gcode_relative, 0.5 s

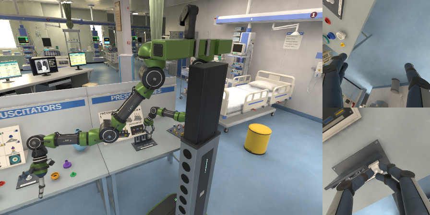R 478 -81 869, 0 -9 -100, -62 -78 7, 4, tips 0 -12 144, 12 13 146, -12 4 143. L 320 820 987, 18 44 -88, -89 -30 -34, 126, tips 0 75 145, 12 -73 147, -12 -73 147. Base. Camera -602 794 1717, 67 -63 -39, -68 -73 2

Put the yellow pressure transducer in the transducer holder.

T1 G91 G1 X-0.5 Y0.9 Z-1.5 A0.0 B0.1 C0.0 S0.0
T1 M100 (thumb) 0.0 -0.6 0.9
